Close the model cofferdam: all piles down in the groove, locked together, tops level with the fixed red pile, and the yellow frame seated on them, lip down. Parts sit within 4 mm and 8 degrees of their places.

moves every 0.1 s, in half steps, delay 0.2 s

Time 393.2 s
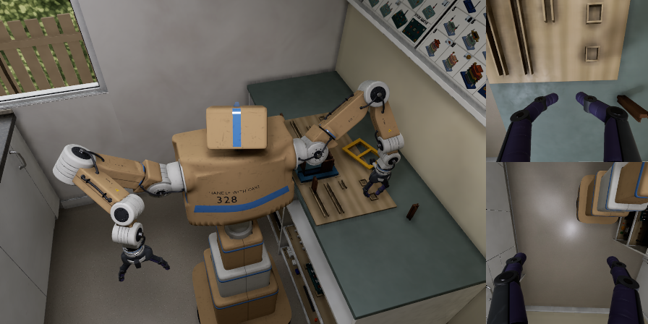C547 R416779389500600501596499528126t500426646i500574647e377688427 L639813497498600498597502525027t500522646i500478646e612696520

hold
hold
hold
hold
hold
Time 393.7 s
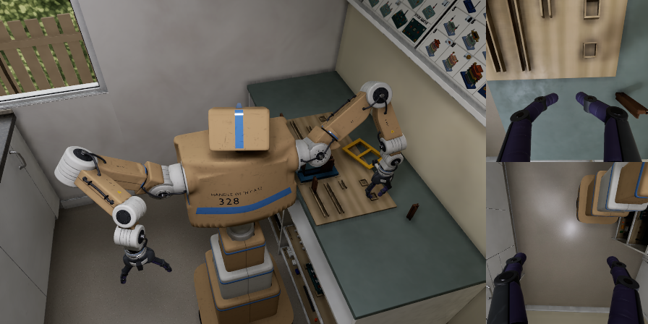C547 R417779388501600500596499528126t500426646i500574647e380688424 L640812496498600498597502525027t500522646i500478646e614696518

hold
hold
L505496501500508500500t500502500i500498500
R498498501 L513498499498516501500
L522498498497526499500
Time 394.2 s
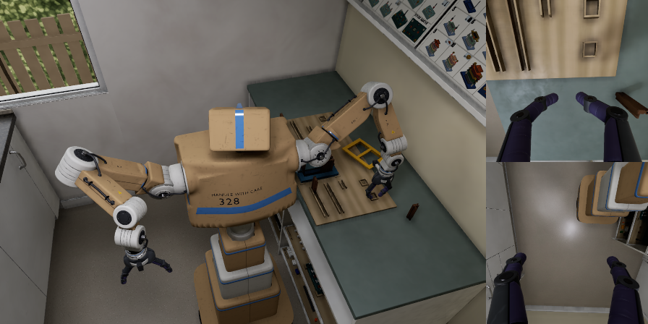C547 R417779388500600500596499528126t500426646i500574647e380688424 L640813495498600498597502523028t500523646i500478646e615696517

L528498497497532499500
L531498498497534499500
L532498500497534499500
L531496501497534499500
L531496501497534499500
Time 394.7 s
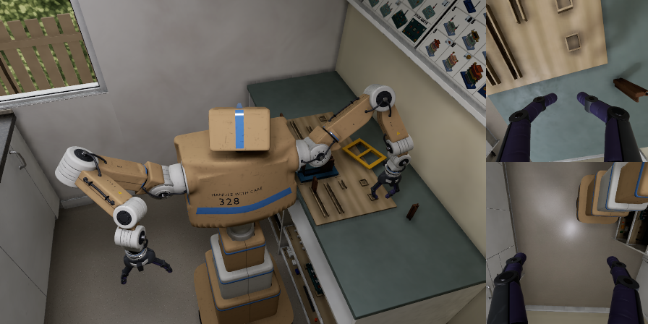C547 R417779388500600500596499528126t500426646i500574647e380688424 L647813494497600497600503498031t500524646i500476646e617698515

L531498498497536499500
L531498498497534499500
L531498498497534499500
L532498500497534499500
L531498498497534499500
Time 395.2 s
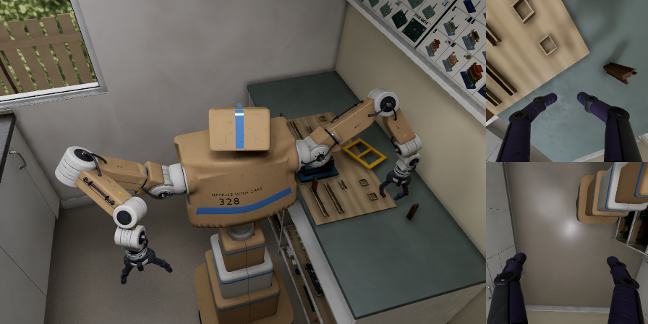C547 R418779388501600500596499528126t500426646i500574647e380688424 L656813493496600496594502467031t500524646i500476646e620700512

L531496498497534499500
L530498499497534499500
L531498501497534499500
L531498498498534501500
L531496498498534501500
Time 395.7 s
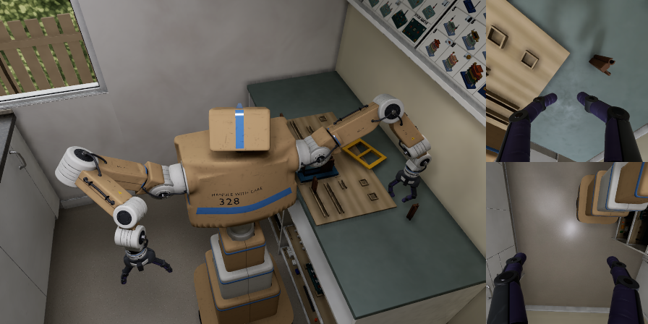C547 R418779388501600500596499528126t500426646i500574647e380688424 L665813492494600495577502436031t500524646i500476646e624704506

L530498499498534501500
L530498499498534501500
L530498499498534501500
L531496498497534499500
L531496498497534499500
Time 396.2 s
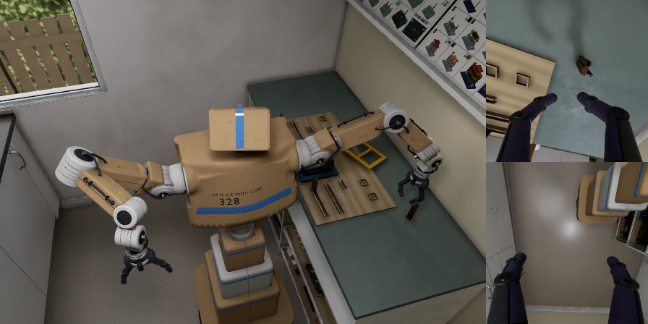C547 R418779388501600500596499528126t500426646i500574647e380688424 L673813491490599496556502417031t500524646i500476646e628709501

L531498498498536501500
L533500497498536501500
L530504499498532501500
L521512499497522499500
L510518501499512498500
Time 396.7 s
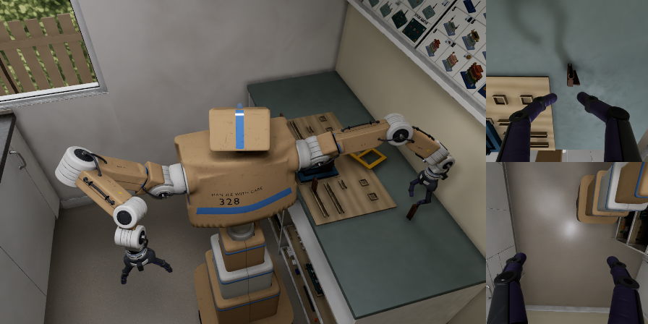C547 R418779388501600500596499528126t500426646i500574647e380688424 L682814490488599498526501404031t500524646i500476646e631716494

L504512502499506498500
hold
hold
hold
hold
hold
